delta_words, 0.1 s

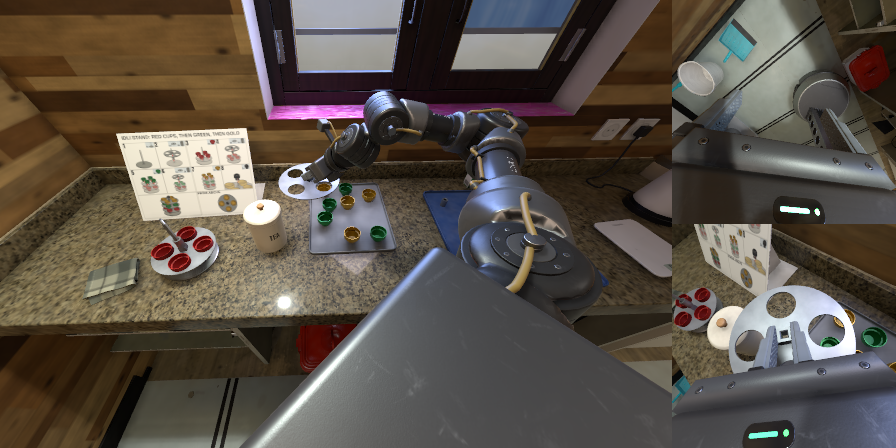R -79 378 552, -62 65 45, 59 -1 81, 19. L -531 361 -183, 0 100 0, 73 0 68, 110. Base. Head -43 47. Camera 602, 0 73 68, 100 0 0

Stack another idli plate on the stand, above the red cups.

R left 55 up 8 near 18 ccw 8 close 19 L right 0 B500500500 E501500
